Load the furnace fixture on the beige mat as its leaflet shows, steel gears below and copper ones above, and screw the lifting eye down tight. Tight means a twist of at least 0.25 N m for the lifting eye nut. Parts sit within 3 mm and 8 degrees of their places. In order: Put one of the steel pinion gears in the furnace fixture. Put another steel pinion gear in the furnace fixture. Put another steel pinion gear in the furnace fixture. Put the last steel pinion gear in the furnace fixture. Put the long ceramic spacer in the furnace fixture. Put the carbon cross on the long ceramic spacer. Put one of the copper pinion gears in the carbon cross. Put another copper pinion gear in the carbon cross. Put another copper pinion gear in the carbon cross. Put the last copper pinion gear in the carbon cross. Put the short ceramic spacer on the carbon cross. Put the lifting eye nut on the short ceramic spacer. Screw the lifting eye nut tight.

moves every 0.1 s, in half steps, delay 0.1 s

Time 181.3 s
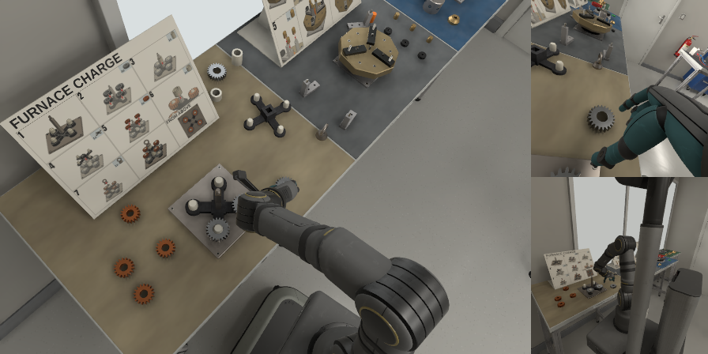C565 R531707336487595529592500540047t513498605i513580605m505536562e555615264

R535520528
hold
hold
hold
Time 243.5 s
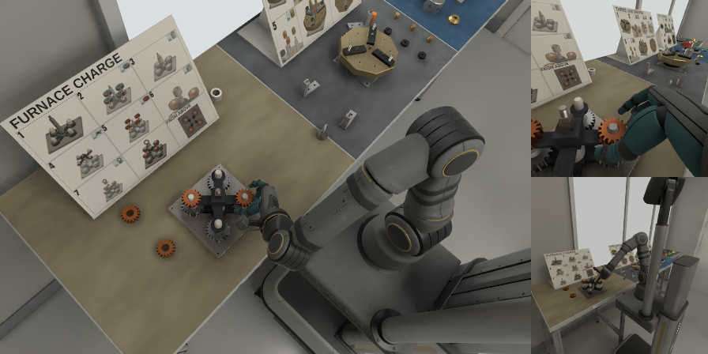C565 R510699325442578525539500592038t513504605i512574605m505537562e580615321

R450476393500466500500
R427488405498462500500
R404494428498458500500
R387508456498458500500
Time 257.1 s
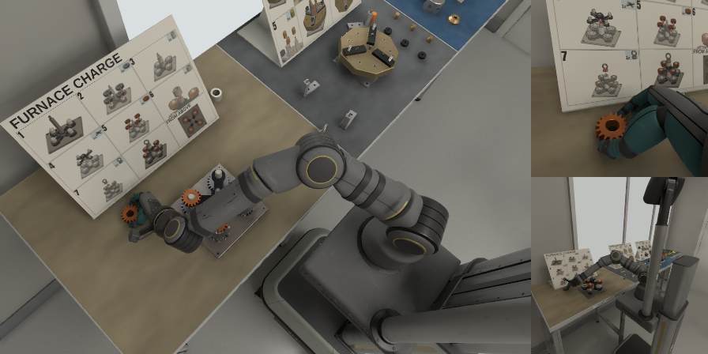C565 R442723322437577490484500599025t513513605i513565605m505537560e542652330

R511450507498494500500t501520496
R528416515498486500500m500500497
R551396525500476500500
R574394534500464500500e606396547
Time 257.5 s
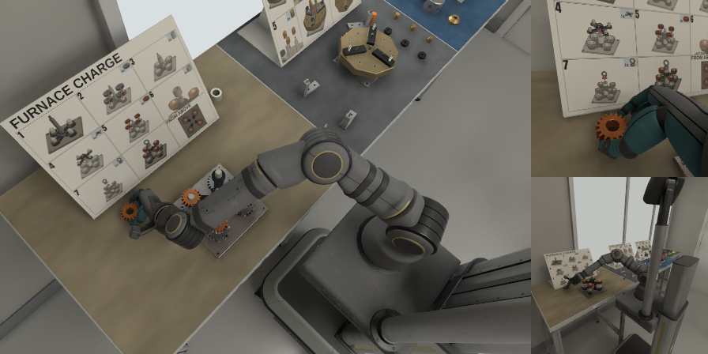C565 R444716323437576486480501598025t512513604i512564605m505537557e547644333

R595404544500456500500m500500498e630394544
R610418548500452500500e642398531
R618432551500450500500
R622446551500448498500m500501498
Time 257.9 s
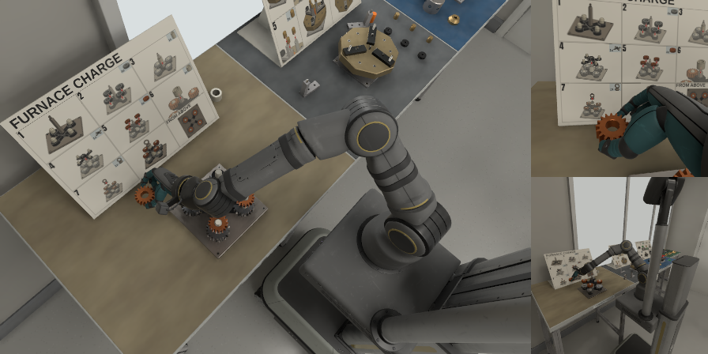C565 R458700330441576473458500591025t512513604i512564605m505537555e568628339

R626456553500448498500
R631466554500450498500
R635478556500450498500
R626500551500456498500
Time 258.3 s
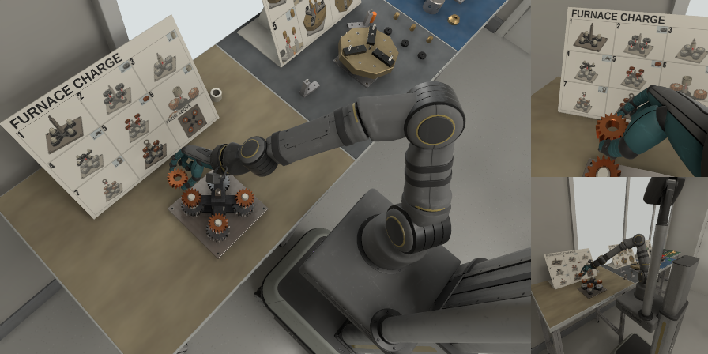C565 R474693337449576460438500578025t512513604i512564605m505538553e584619336

R603524543500464498500
R571532528500476498500
R540526516
hold
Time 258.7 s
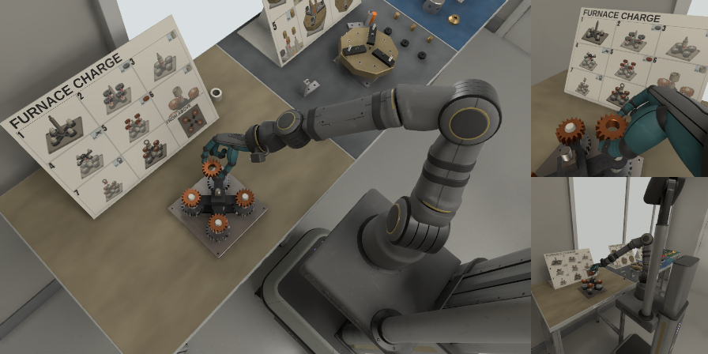C565 R492695344459577451423500564025t512513604i512564605m505538553e597619339

hold
hold
hold
R500498502
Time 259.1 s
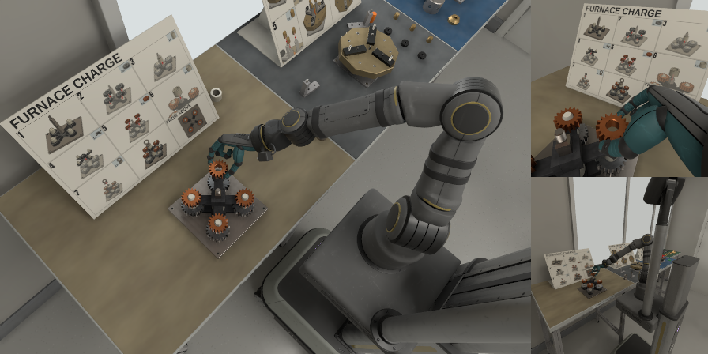C565 R494697344460577450422500562025t512513604i512564605m505538553e599620341

R500500502
R498506504
R498514504
R498520504
R500524502
R500528502
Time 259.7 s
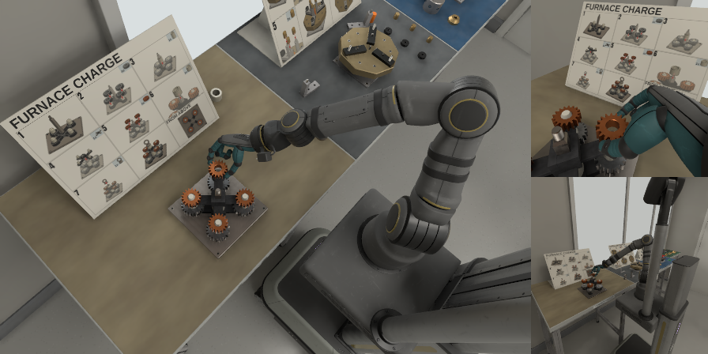C565 R494699345460577450422500562025t512513604i512564605m505538553e599622343

R500528502
R500528502
R500520500
hold
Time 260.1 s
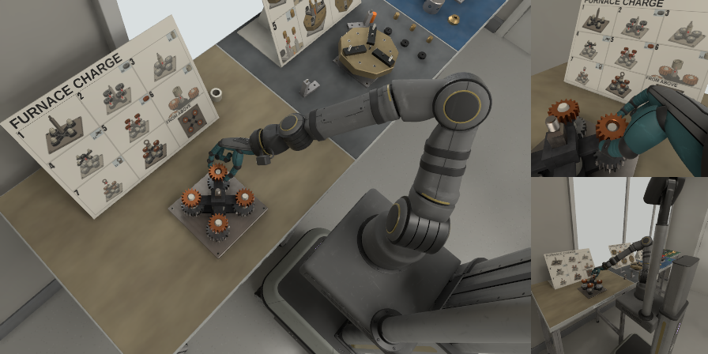C565 R494703345460577450422500562025t512513604i512564605m505538553e599626349

R500506500
hold
hold
hold
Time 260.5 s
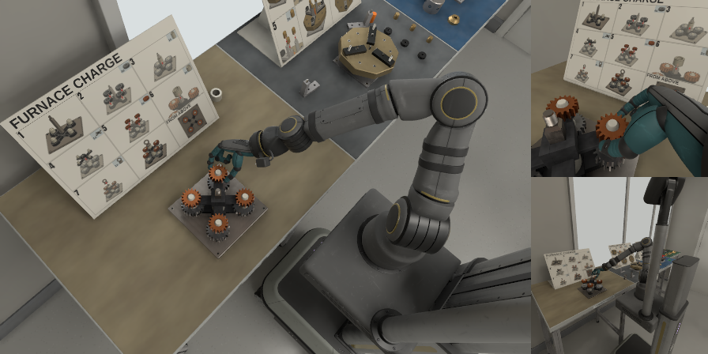C565 R494705345460577450422500562025t512513604i512564605m505538553e600628351

Rt501515497i502485497
Rt500505499i500495499
R500500502t500499500i500501500
Rt500499500i500501500
Rt500498500i500502500
Rt500498500i500502500
Rt500495500i500506500m500500501
Rt500494500i500506500m500499505
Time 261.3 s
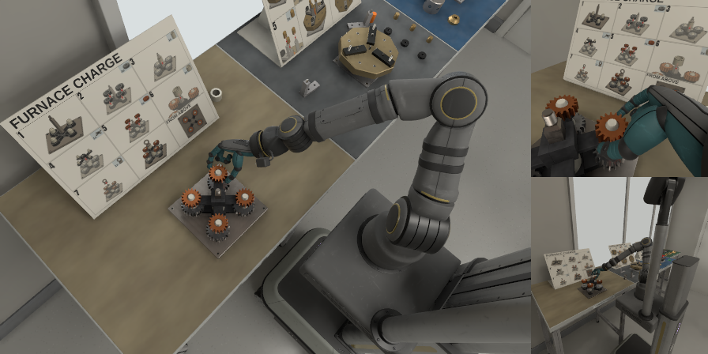C565 R494705345460577450422500562030t513510604i512568605m505538553e600628351

Rt500496500m500498506
Rt500499500m500499506
Rm500500505
hold
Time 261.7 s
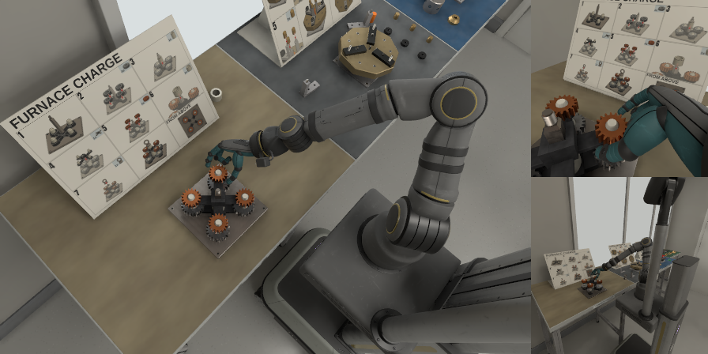C565 R494705345460577450422500562036t512505604i512573605m505536559e600628351

Ri501500500
R500496500
R500490504
R504474522
R509456547498504500500
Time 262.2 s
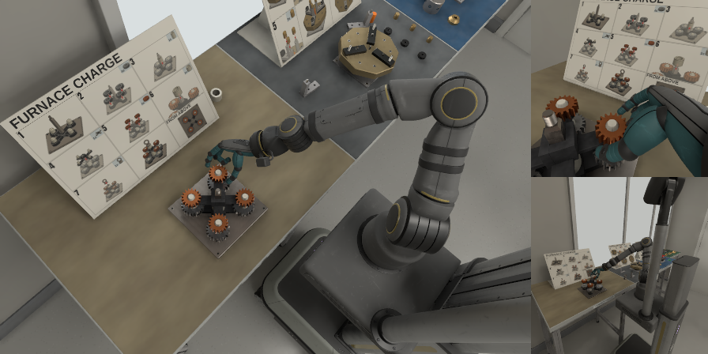C565 R494704345460577450422500562036t513506604i513573605m505537562e600627351

R515454581500514500500
R520464608500528500500
R524480626500538502500
R526494632500544502500
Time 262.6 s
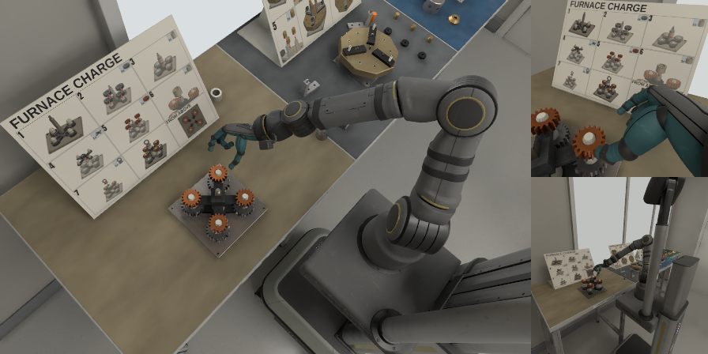C565 R495698355457577452426501567036t513506604i513573605m505537562e599621343

R526504630500548500500
R526510628500550500500
R523514622500550500500
R521516620500550500500
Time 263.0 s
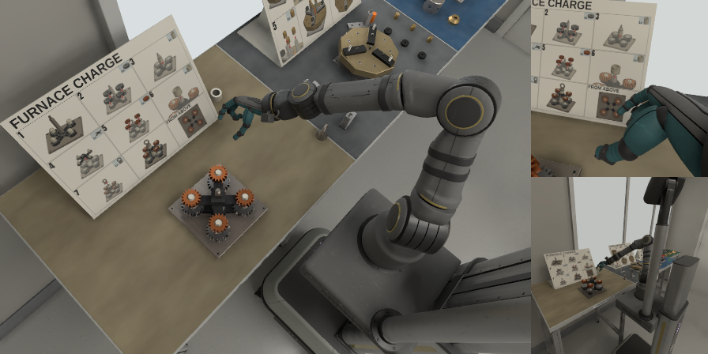C565 R499698375447576464444500583036t513506604i513573605m505537562e600622344

R517520621502550500500e494530539
R513526623502550500500e491538547
R505538624502550500500e486554560
R497548621500548500500e477564565
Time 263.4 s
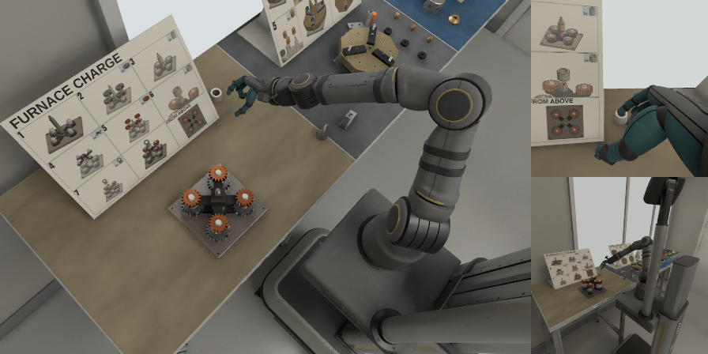C565 R501702398438576481471500596036t513506604i513573605m505537562e598628351

R483558598500540500500e469572566
R472560571500530500500e466570558
R474546541502520500500e472552539
Re484532522
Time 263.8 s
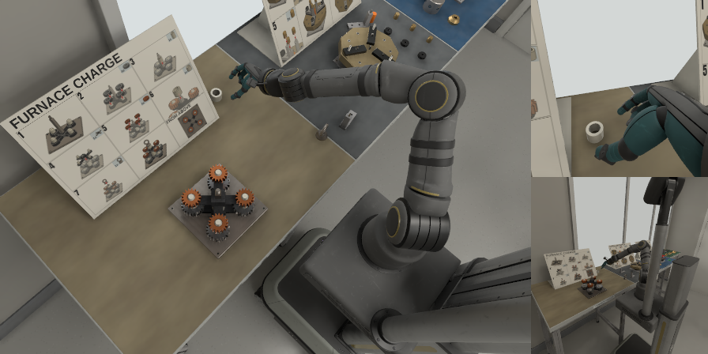C565 R499709412435576493490501599036t513506604i513573605m505537562e595636359

hold
hold
R498500500500500500500
hold
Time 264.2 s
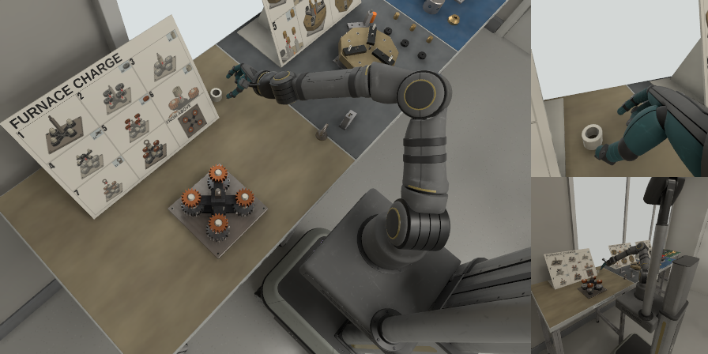C565 R497712414435576497495500600036t513506604i513573605m505537562e593640361

hold
hold
R488512499t500503500i500497500
R478524498t500505500i500495500
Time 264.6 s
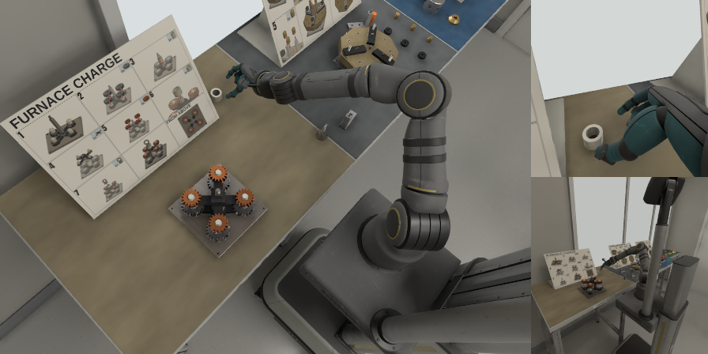C565 R496713414435576497495500600035t513506604i513572605m505537562e592640362

R468536498500500498500i500495500
R466538498t500504500i500495500
R466540500t500499500i500499500
R470536497t500505500i500495500
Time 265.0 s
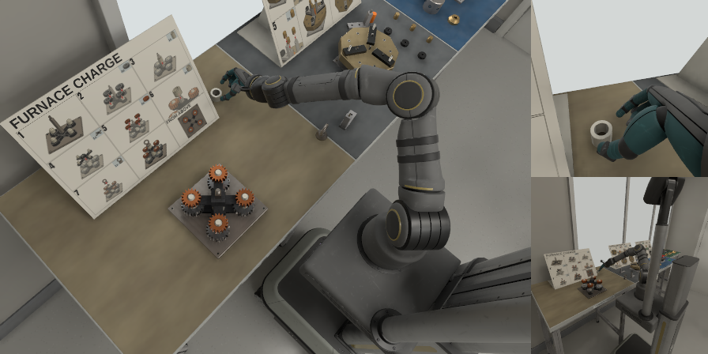C565 R492718414436577496494500600028t513511604i513567605m505537562e589644363

R478526500t500501500i500498500
Rt500504500i500496500
Rt500501500i500501500
hold
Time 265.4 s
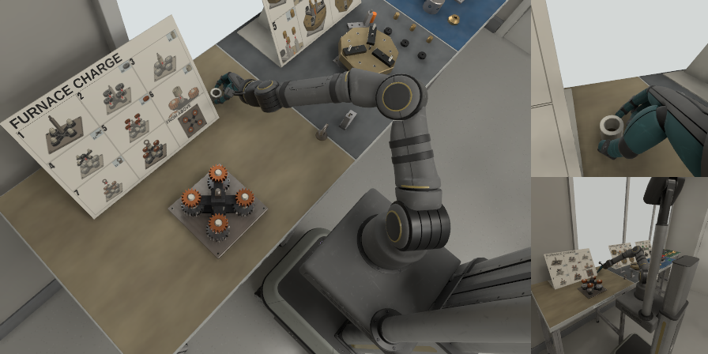C565 R489722414436577497495500600024t513513605i513564605m505537562e586648365

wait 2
Rt500503500i500497500
Rt500505500i500495500
Ri500495500
Rt500505500i500495500
Rt500504500i500495500
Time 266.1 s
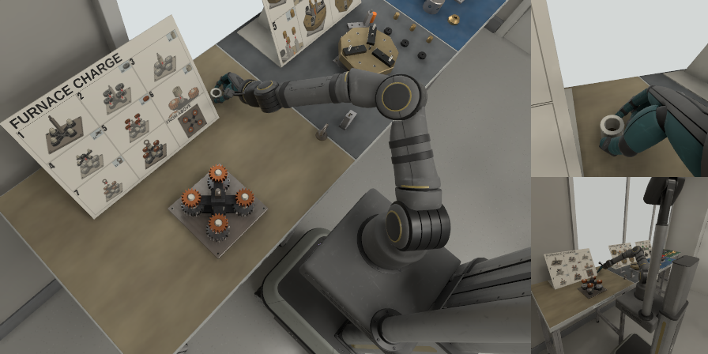C565 R489722414436577497495500600019t513517605i513561605m505537562e585648365

Rt500499500i500497500
Rt500504499i500495499
Rt500510498i501490498m500500498
R500494498t501515496i502487496m500500497
R503466494500496500500t501514497
R506434485500492500500t501515496i501486496m500500497e516452476
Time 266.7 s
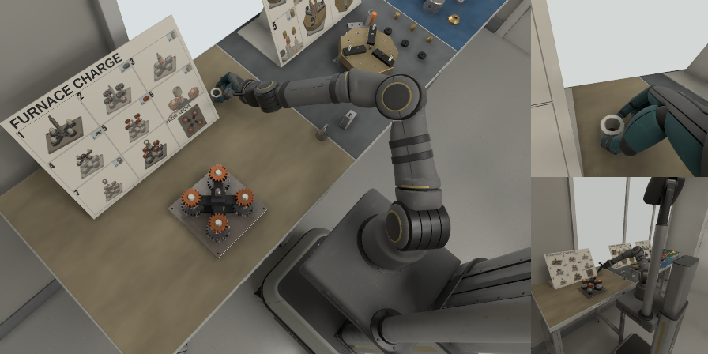C565 R489722414436577497495500600015t513519604i513558605m505537560e585648365

R516408466500482500500t501514497
R524398443500470500500m500500497
R536404420500462500500
R541420399500454500500
